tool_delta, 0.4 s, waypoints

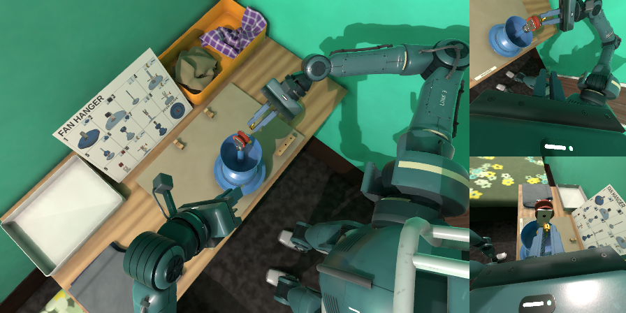R 55 690 308, -70 49 -52, -70 -34 62, 12. L -2 534 91, 49 69 53, 80 -60 3, 9. Base. Camera 1059, 0 95 30, 100 0 0

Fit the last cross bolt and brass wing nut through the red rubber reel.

R500500500500500500488 L545432553465518467491 B500500500
